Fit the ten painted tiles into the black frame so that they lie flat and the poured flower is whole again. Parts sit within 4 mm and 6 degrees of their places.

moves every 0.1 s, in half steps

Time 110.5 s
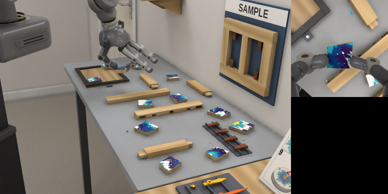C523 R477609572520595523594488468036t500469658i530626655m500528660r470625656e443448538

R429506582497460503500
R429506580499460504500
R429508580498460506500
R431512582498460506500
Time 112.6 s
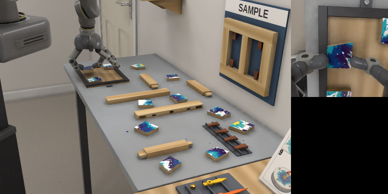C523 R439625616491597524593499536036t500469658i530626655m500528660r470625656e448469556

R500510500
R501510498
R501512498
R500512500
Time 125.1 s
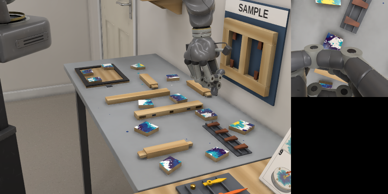C523 R550609513510599488425499434006t500441684i530459640m500470658r470454634e475469529

Rt500467492i500663519r500670523
R500498500t500483494m500573501
Rm500536491r500546477
R500502500502502501500t500502499i500515488m500514494r500516488
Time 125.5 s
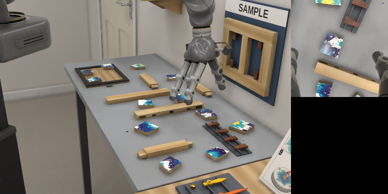C523 R550609513510599488425499434149t500408676i530618662m500580682r470619662e475469529

R500512500506504502500t500511500m500499496
R499522497509508505500t500511500m500493498
R499524496513514506500t500512499m500492498
R499524497518520508500t500509499m500491499
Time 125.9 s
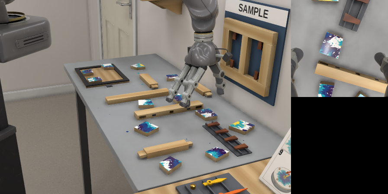C523 R550612513507599492422500438137t500419677i530624657m500579679r470624657e479471525

R499524496522524511500t500507500m500489500
R499524496521524513500t500506500m500488500
R501524496519520513500t500506500m500488500
R499522497515516511500t500507500m500488500
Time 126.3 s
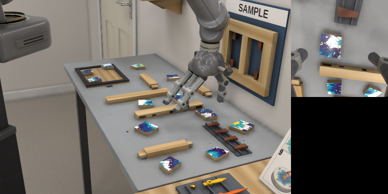C523 R550618512498600506412501453116t500427676i530624657m500566678r470624657e486476515

R499520497510512508500t500507499m500488500
R499518497507508504500t500508499m500488500
Rt500508499m500488498
R500502500t500509500m500488493
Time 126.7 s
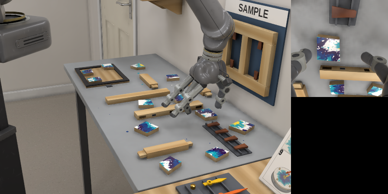C523 R549622512493599513408499460090t500436676i530624657m500550678r470624657e489480512

Rt500509500m500488487
Rt500510501m500491488
Rt500510500
Rt500511494m500497494
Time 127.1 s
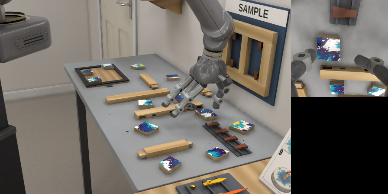C523 R549622512493599513408499460067t500447676i530624657m500537664r470624657e489480512

Rt500512490
Rt500512485
Rt500510491i500500501m500497498
Rt500510500i500496503m500488496r500495504
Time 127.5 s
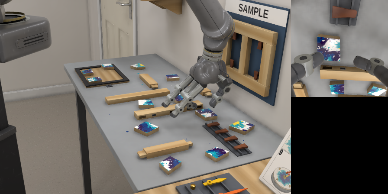C523 R549622512493599513409499460049t500462663i530625657m500534660r470624657e489480512

Rt500499499i500500501m500501500r500501500
R502502501t500500497m500500501
R509510503t500497495m500507502
R518520508500502500500
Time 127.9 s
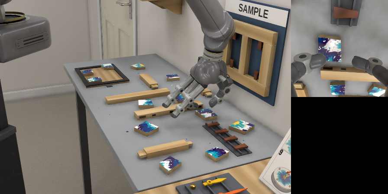C523 R550623512493599513409499460045t500464660i530624657m500532660r470624657e490481512

R522524509
R520524509
R511524504
R504524501
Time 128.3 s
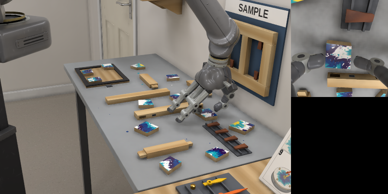C523 R554628514493599513408499460049t500463659i530624657m500535660r470625657e492488513

R500514500t500500499
hold
hold
R500500500t500504499m500496500
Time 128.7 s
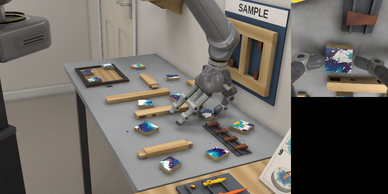C523 R554630514493599514408499460049t500463658i530624657m500535660r470625657e493489513

Rt500505500m500495500
hold
Rm500495500
Rt500502499m500499499
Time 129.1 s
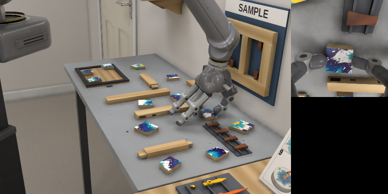C523 R554630514493599514408499460041t500467659i530624657m500531660r470625657e493489513

Rt500505498i500498502m500495498r500498502
Ri500495504r500495505
Ri500494505m500494498r500493506
Rt500505498i500495504m500493497r500494505
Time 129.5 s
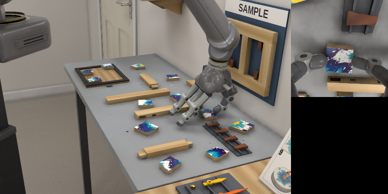C523 R554630514493599514408499460041t500467658i530620661m500531660r470621660e493489513

Rt500506498i500493505m500492497
Ri500493505m500491497r500495503
Rt500507498i500508494r500507494
Ri500509492
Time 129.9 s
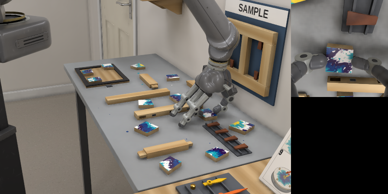C523 R554630514493599514408499460040t500467658i530616664m500531660r470616664e493489513

Ri500509492
Ri500503497r500505496
Ri500504497
hold
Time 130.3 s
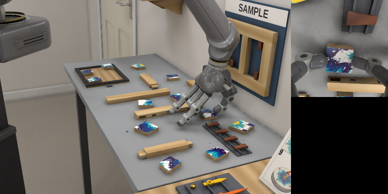C523 R554630514493599514408499460040t500467659i530622660m500531660r470626656e493489513

Rr500502498
hold
hold
hold
R497486503
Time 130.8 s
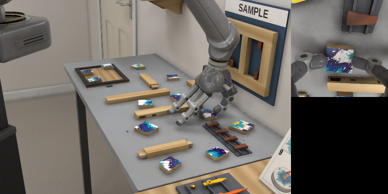C523 R554630514493599514408499460040t500467659i530625657m500531660r470627655e493489513

R491470508
R477456518501496496500
R463450530499488491500
R447452546497474484500e454420518
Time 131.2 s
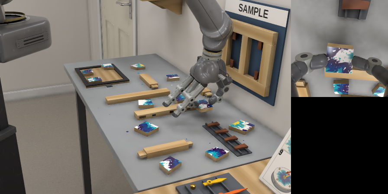C523 R550622518496599513410502457040t500467659i530625657m500531660r470627655e488479515

R433460556495460477500e446416516
R428468558494452475500e443422513
R428472558494448475500
R428478558493446477500
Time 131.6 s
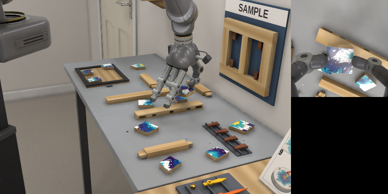C523 R534614530511599511433516428040t500468659i530625657m500531660r470627655e476461517

R428482558492444479500
R428486558492442480500
R429488556493442483500
R429490556492442485500
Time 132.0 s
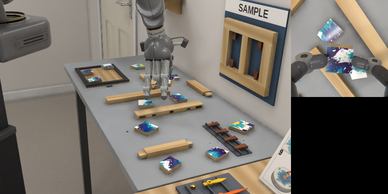C523 R518611543522597513474518405040t500468659i530625657m500531661r470627655e467453518

R431492557492440487500
R430494559491440489500
R431496557493440489500
R431498557492438491500
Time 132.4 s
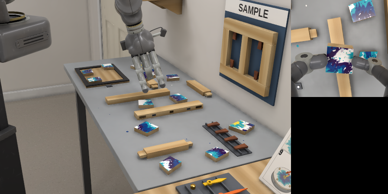C523 R502609556525595518523512403040t500468659i530625657m500531661r470627655e461450523

R432498558490438492500
R432498558490440492500
R432500558489440494500
R433502556489438496500
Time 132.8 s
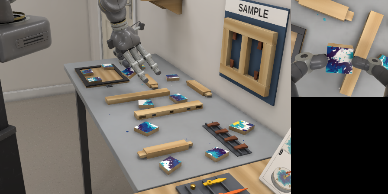C523 R487609569521595521566502425040t500468659i530625657m500531661r470627655e452449532

R433502556487438496500
R434504558484440497500
R432506558482440498500
R435508556482440498500
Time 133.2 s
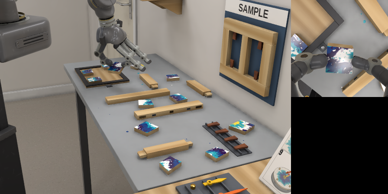C523 R472610582514597518593493464040t500468659i530625657m500531661r470627655e441450542

R435508556479442499500
R434512558475442500500e460522546
R434516558474444502500e468530546
R439520556472448503500e474538548
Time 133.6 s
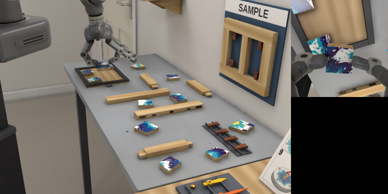C523 R457613594509599505599491511040t500468659i530625657m500531661r470627655e432455553

R440522554472450503500e477546549
R446526548476460503500e480548548
R455530540482472503500
R470534526489484503500
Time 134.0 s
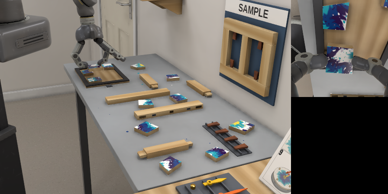C523 R445619605508599489591498542040t500468659i530625657m500531661r470627655e427465563

R485532514
R494518506
R498504499502500501500
R501498498
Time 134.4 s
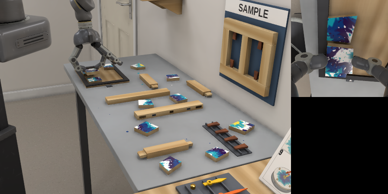C523 R442623606507599487589499545040t500468659i530625657m500531661r470627655e427470566

hold
hold
R500500500
R500502500506500502500
